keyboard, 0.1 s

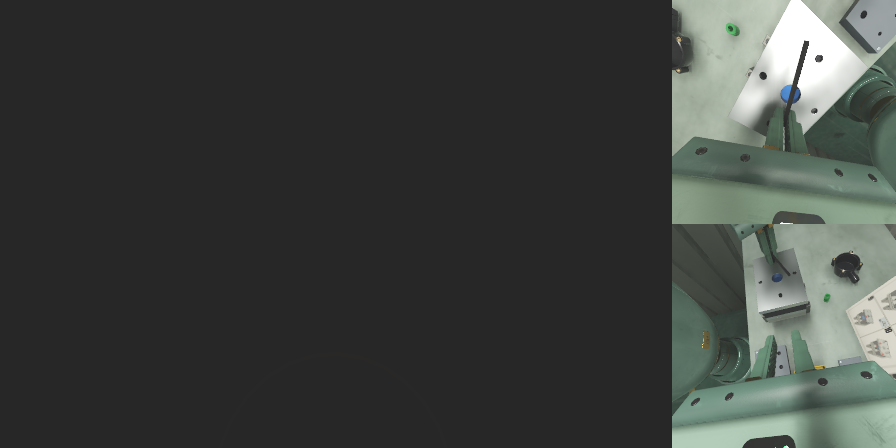R 37 20 404, -21 71 68, 96 0 30, 22. L -37 84 633, 0 100 0, -77 0 -64, 4. Base. Camera 287, -2 27 96, 100 7 0

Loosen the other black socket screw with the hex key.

L> a1 w3 e4 x4
